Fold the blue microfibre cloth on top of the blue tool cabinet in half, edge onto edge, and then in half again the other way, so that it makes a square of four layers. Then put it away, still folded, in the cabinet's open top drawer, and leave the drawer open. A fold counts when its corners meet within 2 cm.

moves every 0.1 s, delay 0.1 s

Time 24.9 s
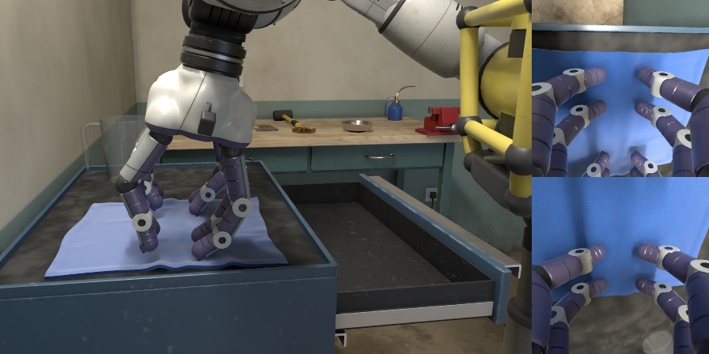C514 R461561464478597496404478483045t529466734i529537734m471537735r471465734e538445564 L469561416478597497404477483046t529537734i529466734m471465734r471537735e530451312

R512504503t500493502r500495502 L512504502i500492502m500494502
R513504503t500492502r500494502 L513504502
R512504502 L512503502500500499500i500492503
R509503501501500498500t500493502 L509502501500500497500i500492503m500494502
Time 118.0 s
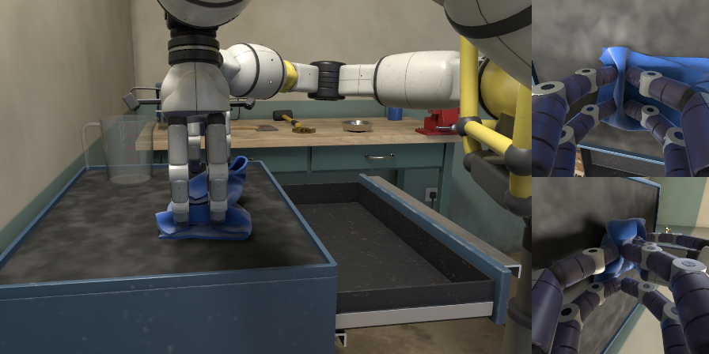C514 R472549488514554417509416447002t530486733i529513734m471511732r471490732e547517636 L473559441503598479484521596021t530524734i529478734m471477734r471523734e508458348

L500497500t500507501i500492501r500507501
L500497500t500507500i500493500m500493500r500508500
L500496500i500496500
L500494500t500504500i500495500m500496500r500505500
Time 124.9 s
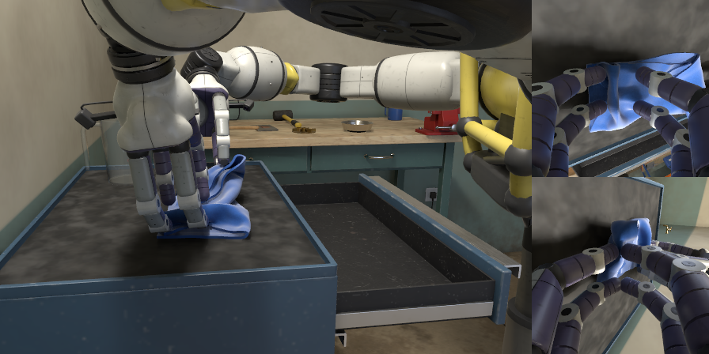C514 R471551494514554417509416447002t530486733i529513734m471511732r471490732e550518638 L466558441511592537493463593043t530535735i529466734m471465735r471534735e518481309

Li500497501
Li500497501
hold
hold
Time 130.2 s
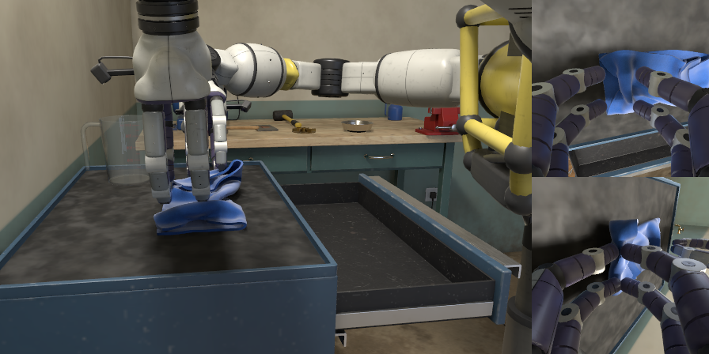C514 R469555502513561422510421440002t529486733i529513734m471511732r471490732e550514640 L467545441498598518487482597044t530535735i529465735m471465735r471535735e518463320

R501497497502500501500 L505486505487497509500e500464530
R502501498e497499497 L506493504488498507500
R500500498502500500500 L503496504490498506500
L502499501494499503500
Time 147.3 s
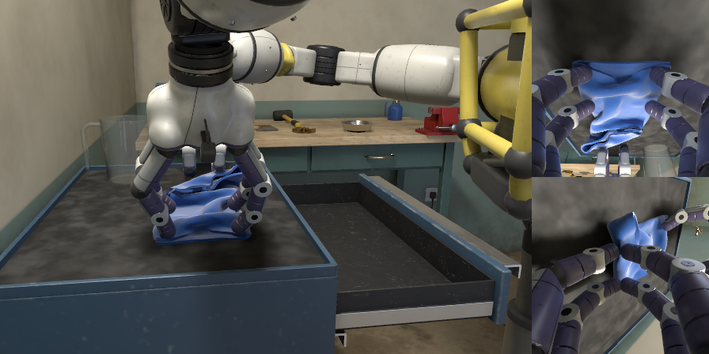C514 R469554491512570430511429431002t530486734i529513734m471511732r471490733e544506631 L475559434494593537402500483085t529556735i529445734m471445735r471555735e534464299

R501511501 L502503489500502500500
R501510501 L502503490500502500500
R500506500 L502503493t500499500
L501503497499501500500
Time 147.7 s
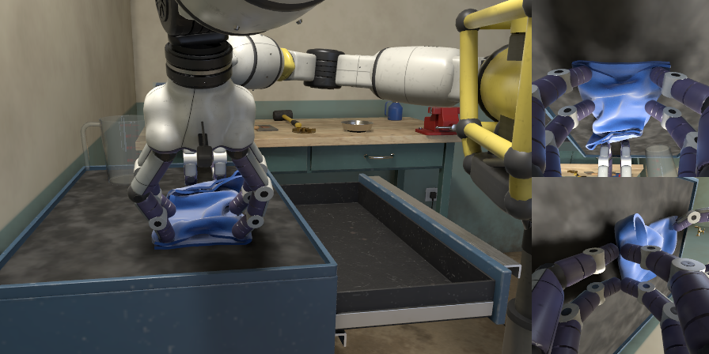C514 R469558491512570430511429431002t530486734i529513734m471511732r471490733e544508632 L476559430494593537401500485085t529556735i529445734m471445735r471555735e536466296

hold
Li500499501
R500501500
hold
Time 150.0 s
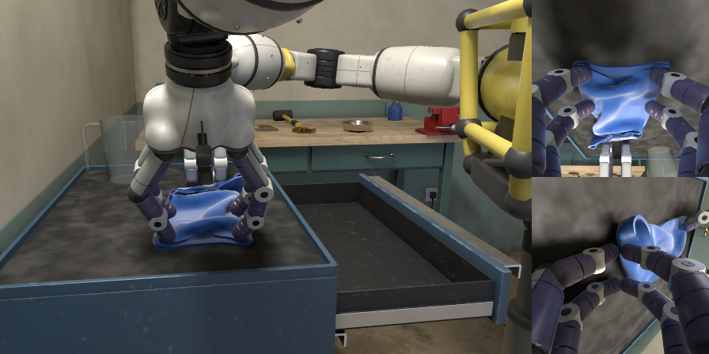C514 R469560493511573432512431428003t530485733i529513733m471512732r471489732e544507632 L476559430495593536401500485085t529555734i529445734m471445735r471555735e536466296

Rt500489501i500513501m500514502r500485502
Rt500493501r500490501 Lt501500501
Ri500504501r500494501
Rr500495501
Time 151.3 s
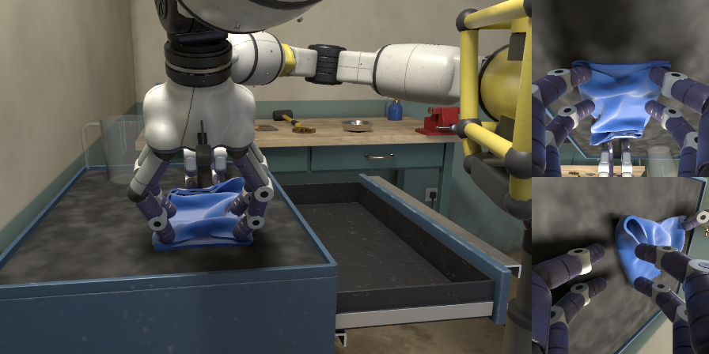C514 R468557496511573433512432428049t530462734i529536735m471536734r471461734e545504633 L476559430495593536401500486086t530556734i529444734m471445735r471555735e536465296

R499495507502500500500 L500503500
R499485508504500500500t500490501m500502500r500488502
R499475506507500500500t500495501i500499500m500499500r500494501 Lt500500501
R500470502509502500500t500508499i500493498m500492498r500512498 Li500499501
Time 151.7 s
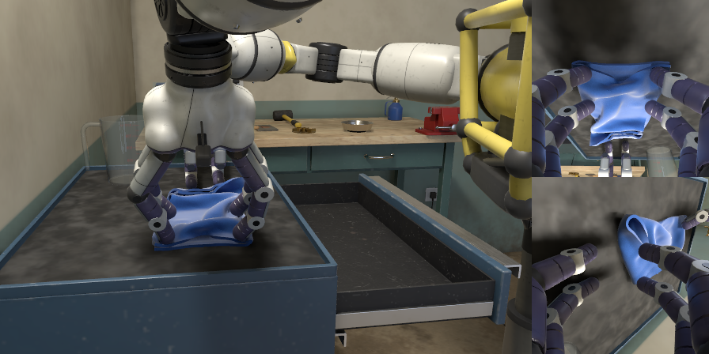C514 R468553499511576435512435425063t530451735i529540735m471540734r471448735e546500632 L476559430495593536401500486086t530556734i529444734m471445735r471555735e536465296

R502473497511506497500t500515497i500486496m500486496r500521496
R504478493511511494500t500505500i500503500m500503500r500505500e497464485
R505484490509514492500i500506501m500506501r500498501e498466485
R506486489508515491500t500497502i500509503m500509503r500496502
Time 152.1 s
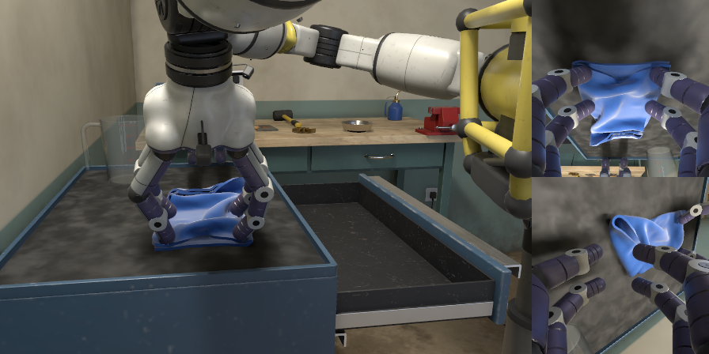C514 R469543498508583445499445416048t530461734i529534733m471534733r471461733e544486627 L476559430495593536401500485085t529556735i529445735m471445735r471555735e536465296

R505489490507516491500i500504501m500504501
R504492489506517491500
R504494489506518490500
R503495488506519490500e498477484
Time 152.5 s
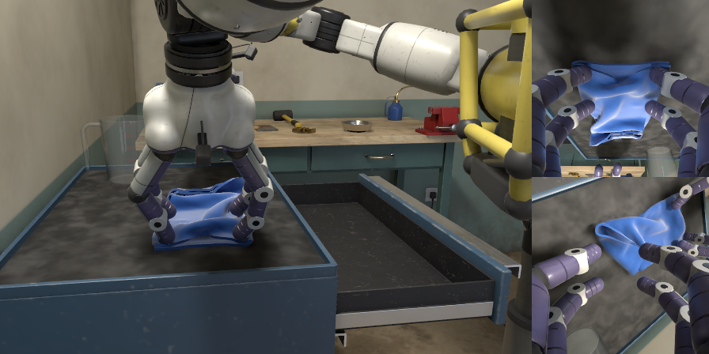C514 R471539494508587452470456415056t530460735i529541735m471541734r471459735e543476621 L476559430495593536401500485085t529555735i529444735m471445735r471555735e536466296

R500497487506520491500e498475482
R499498487507521491500e498476480 Lt500499500
R498500487507521491500e497479478
R498500486507521491500e497480477
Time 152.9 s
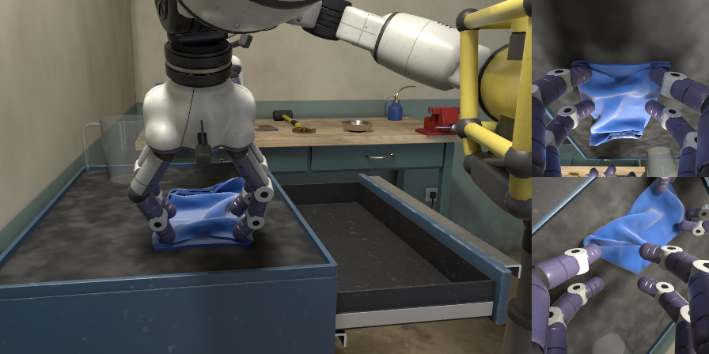C514 R472538489507591458440470426056t530460735i529541735m471541734r471459735e542467612 L476559429495593536401500486085t529555735i529444735m471445735r471555735e536465296

R497500486506522492500e498479477
R497500486506522493500
R497500486506522493500
R497500486506522493500
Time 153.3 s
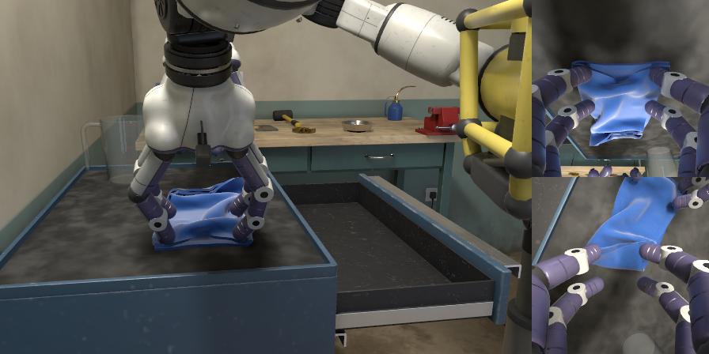C514 R470538484506593465416486448056t530460735i529541735m471541734r471459735e541459602 L476559430495593536401500486085t529555735i529444735m471445735r471555735e536465296

R497500486505521494500e500482477 Lt501500499
R497501487505521495500e501482478
R496500489503517497500e502486483
R498501493502511498500 Li500499500
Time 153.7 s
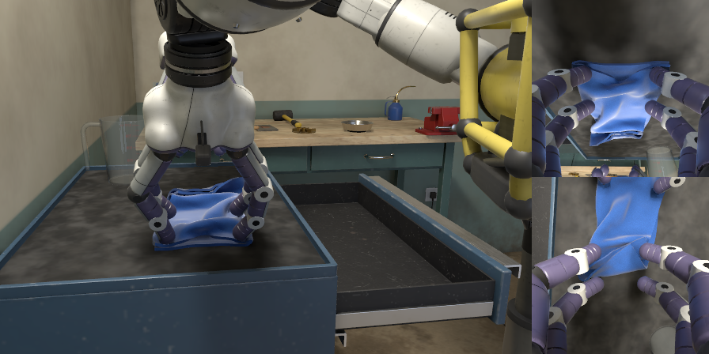C514 R469539478505595470403498477056t530460735i529541735m471541734r471459735e541452592 L476559430495593536401500486085t530555734i529444735m471445735r471555735e536465296

R499501497501505499500
Lt500500501
Li500500501
Lt499500501
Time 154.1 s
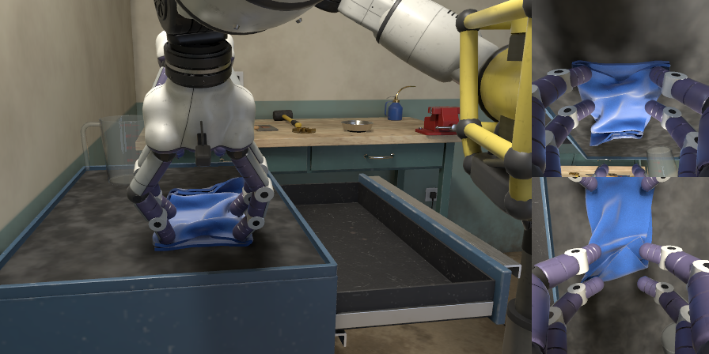C514 R469539477505596471401500484056t530460735i529541735m471541734r471459735e541451591 L476559430495593536401500486085t530555734i529444734m471445735r471555735e536466296

R500500498t500507500i500494500m500494500r500506500
R500501489499500500500t500513500i500488500m500488500r500512500
R499503479497500500500t500513499i500488500m500488500r500512500
R499506473496500500500t500512500i500488500m500488500r500512500e493506489
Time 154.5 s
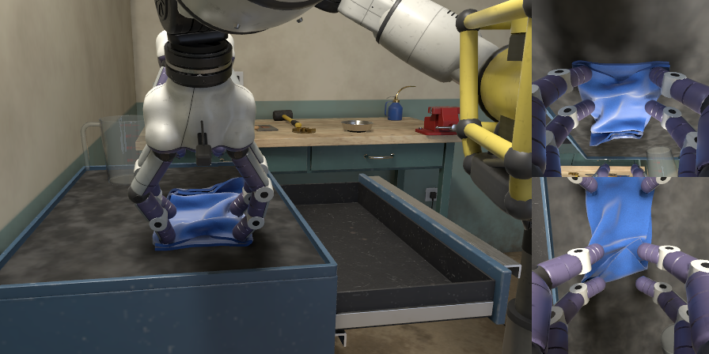C514 R469539474505595470401500484038t530469735i529533735m471533735r471467735e539453589 L476559429495593536401500485085t529555735i529445735m471445735r471555735e536466296

R500507471495500499500t500506500i500495500m500495500r500505500e493507489 Lt500501500i500499500
R502509471494500499500t500504500i500495500m500495500r500505500
R502511472493500499500i500498500m500499500r500502500
R503513475492500499500t500504498i500494498m500494498r500506498
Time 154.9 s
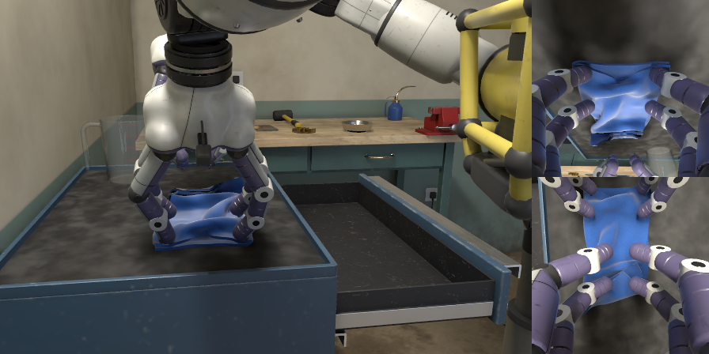C514 R469542462506593464401500484022t530478735i529525735m471525734r471475735e536457584 L476559430495593536401500485085t529555735i529445735m471445735r471555735e536465296

R503514478492501500500t500501500i500497500m500497500r500503500
R502516484494501500500t500503499i500495498m500495498r500505498e496510503 Lt501501500
R502516489t500507498i500491497m500491497r500509497e496509501
R501516493498500500500t500499501i500501501m500500501r500500501e496509500
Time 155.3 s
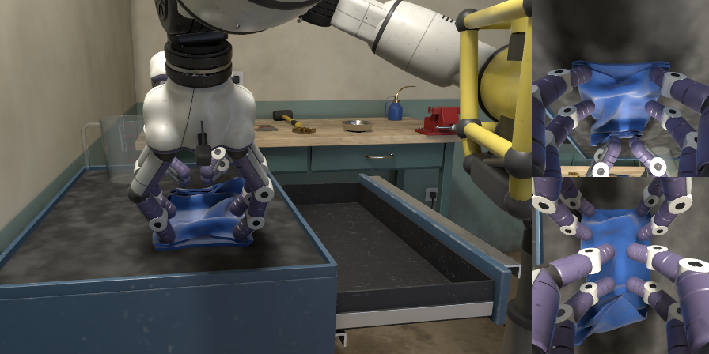C514 R470548453507590456401500484013t530481734i529520733m471520733r471480733e533462584 L476559430495593536401500485085t530555735i529445734m471445735r471555735e536465296

R500516496i500503502m500503502r500497502e497508501
R500514498e497507501
R501513498t500498500e498505501
R500512499
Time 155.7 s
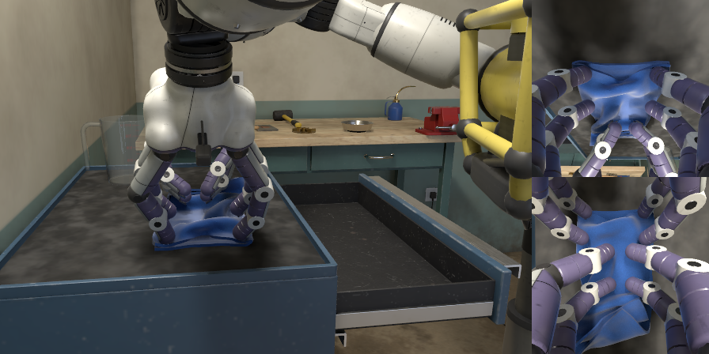C514 R470554451507589455401500484016t530479735i529520734m471521734r471480734e532465584 L476559430495593536401500486085t530555734i529445734m471445735r471555735e536465296

R500510500
R500506500
Lt500500501
Rr500499500
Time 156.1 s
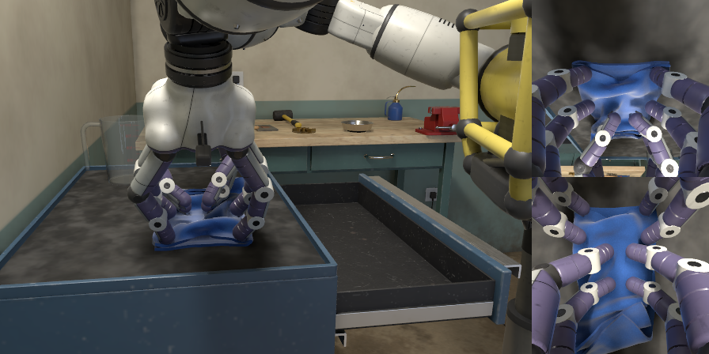C514 R470558451507589455401500484017t530479734i529521734m471521734r471479734e531467584 L476559430495593536401500486085t530556734i529445734m471445735r471555735e536466296

hold
Lt499500500
R499502501
R499504503
R498504506501500500500m500501501 Lt500501500
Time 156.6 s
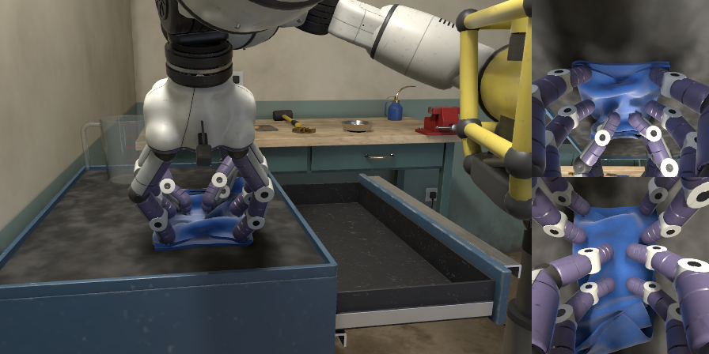C514 R470558451507589455401500484016t530479734i529521734m471521734r471479734e531467585 L476559429495593536401500485085t529555735i529445734m471445735r471555735e536465296

R498502508r500499501
R498502509502500500500
R497503510503500500500
R497503512503500500500 Lt501501500
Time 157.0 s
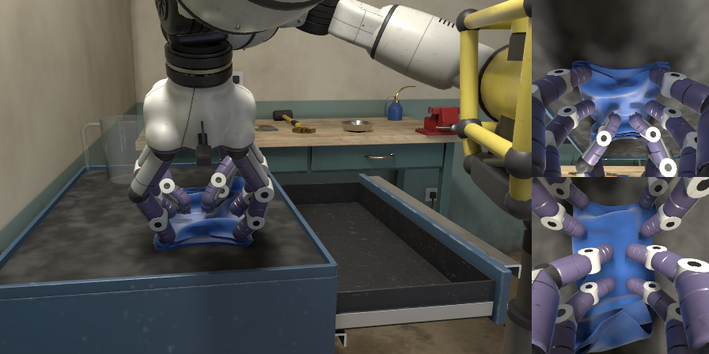C514 R470558454507590457401499484016t530479734i529521734m471521735r471479734e532466585 L476559430495593536401500486085t529555735i529445734m471445735r471555735e536466296

R496503513504500500500e503493500
R496503515504500501500r500498500e503492500
R496503516504500501500e503494502 Li500499501
R496503516504500500500e502497502
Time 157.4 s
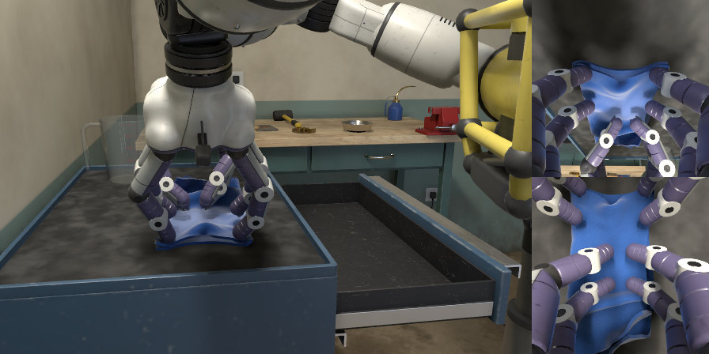C514 R468559459506592461401499484016t530479734i529521734m471521735r471479734e533464586 L476559430495593536401500486084t529555735i529445734m471445735r471555735e536466296

R496503516504500500500m500501500r500498501e502496501
R496503515504500500500r500499501e502496501
R497502514503500500500m500502500e502496501
R497502510e501497500
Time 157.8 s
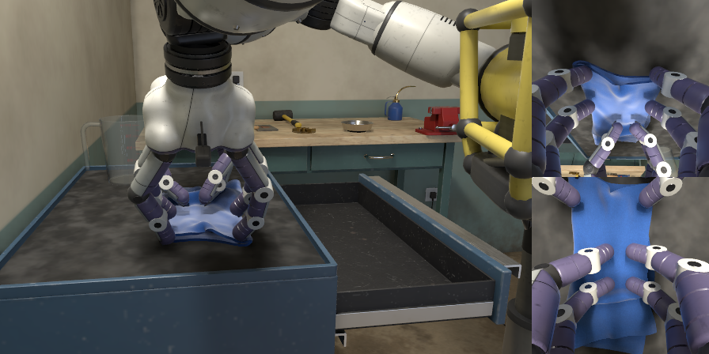C514 R467559465505593464401499484016t530479734i529521734m471520734r471478735e534462587 L476559430495593536401501486085t530556735i529445735m471445735r471555735e536466296

R498503505502500500500e500499499 Lt500499500
hold
hold
R499498501t500494500i500507500m500509501r500493500 Li500498501
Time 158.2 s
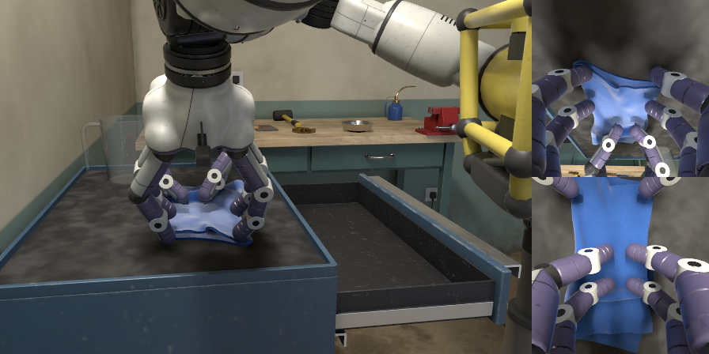C514 R467559467505594466401500484016t530479734i529521734m471521734r471478735e534462587 L476559430495593536401501485084t530555735i529445735m471445735r471555735e536466296

R499493500t500482500i500519500m500524501r500479500
R500488500t500482500i500519500m500528500r500475499
R501485501501500500500m500524499r500478499
R502482505503500500500m500507500r500492500e506487497
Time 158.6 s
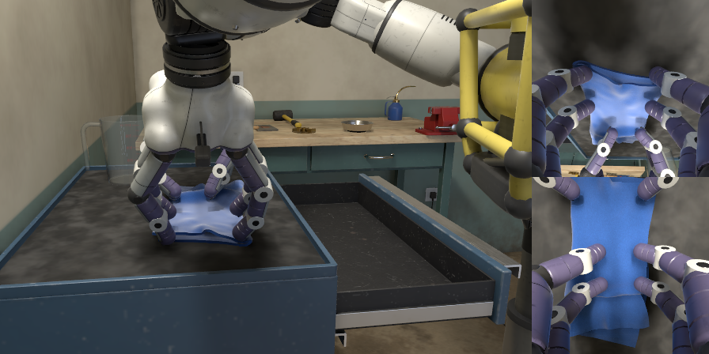C514 R466555467505594466401500484051t530461734i529538734m471544735r471458734e535460587 L476559430496593536401501485084t530555735i529445735m471445735r471555735e535466296

R502478508504500501500m500495500r500503500e508483496 Li500498500
R502475511504500501500m500491500r500507500e509482499
R501475516504500500500r500506500e509484501
R499477520503500500500m500497500e509485504 Li500497501
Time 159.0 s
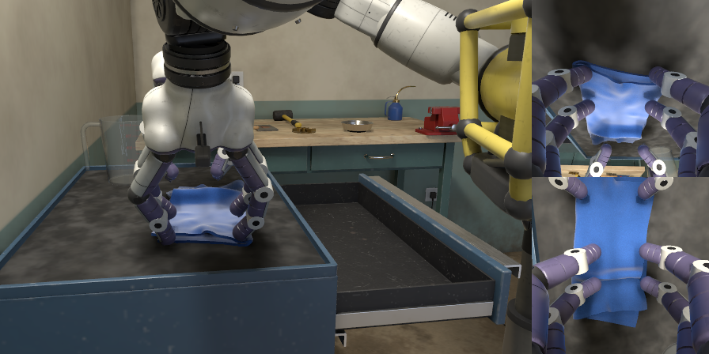C514 R467546471504596471401499484056t530459734i529541735m471543734r471457734e539453587 L476559430496593536401501485084t530555735i529445734m471445735r471555735e536466296

R499480522503500500500
R499484521503500500500
R499489518503499500500
R499494510
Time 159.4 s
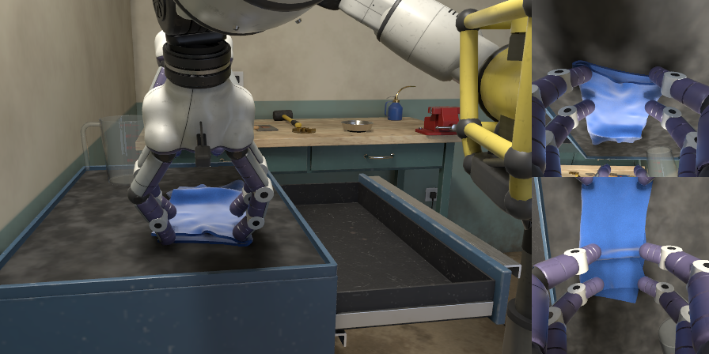C514 R467538480503597474401499484056t530459734i529541735m471541734r471459734e542449591 L476559430495593536401501486085t530555735i529445734m471445735r471555735e536466296

R500498503501500499500
hold
hold
hold
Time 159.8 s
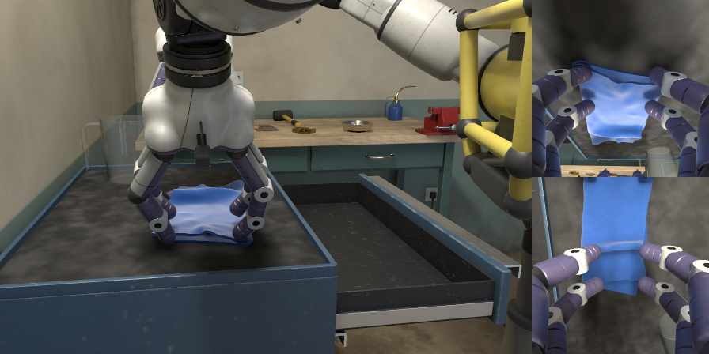C514 R467537482504597475401500484056t530459734i529541735m471541734r471459734e542449591 L476559430496593536401501486085t530555735i529445735m471445735r471555735e536466296

hold
L500498500501500502500
L500492500
L500488502
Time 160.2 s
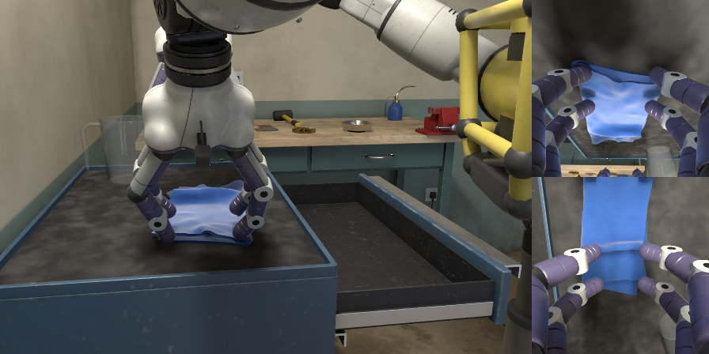C514 R467537482504597476401500484056t530459734i529541735m471541734r471459734e542449591 L476558429495593537401500485086t530555735i529443735m471445735r471555735e536466296

L499484505498501501500
L498482509495503500500i500501500
L496479512493504499500i500502499e489476526
L495478514491504499500
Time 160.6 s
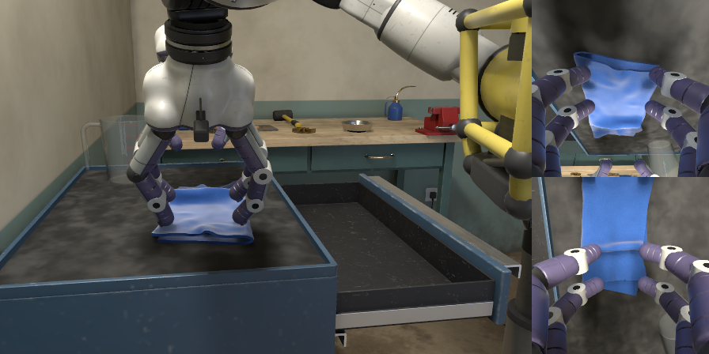C514 R467537482504597476401500484056t530459734i529541735m471541734r471459734e542449590 L475550432495595532401499489086t530555735i529443735m471445735r471555735e534460302

L495477514490504499500
L497482512490503499500
L498488509491503500500
R500500500 L499494505
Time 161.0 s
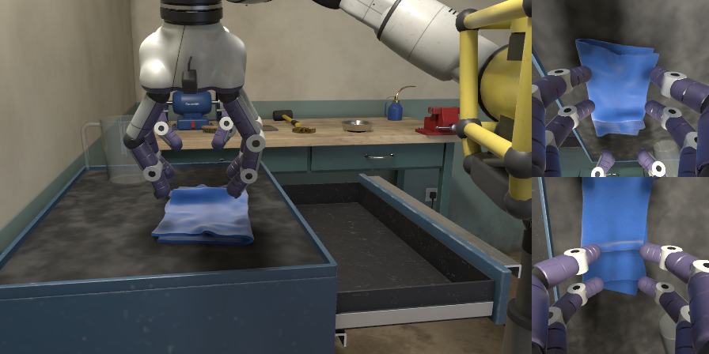C514 R467537482504597476401500484056t530459734i529541735m471541734r471459734e542449590 L474543436498598519400499494085t530555735i529445734m471445735r471555735e529450315

hold
hold
hold
R498506502497500500500t500506500i500494500m500495500r500505500 L497506507498500500500t500494500i500506500m500506500r500494500
